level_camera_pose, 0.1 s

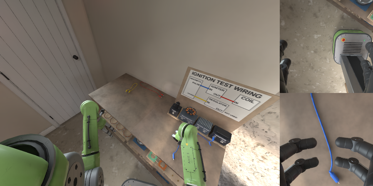R 293 733 270, 20 96 17, 67 0 -75, 27, tips 18 -21 131, 18 21 131, -18 21 131, -18 -21 131. L -260 663 314, 0 100 0, 98 0 -20, 126, tips 18 74 147, 18 -74 147, -18 -74 147, -18 74 147. Base. Head 12 44. Camera 800, 0 69 72, 100 0 0
R573683318520596517567500425027t500500500i500500500m500500500r500500500 L435666328500600500598500480126t500500500i500500500m500500500r500500500 B500500500 E500500

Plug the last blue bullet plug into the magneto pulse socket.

R566685318512596526591500458027r500499500
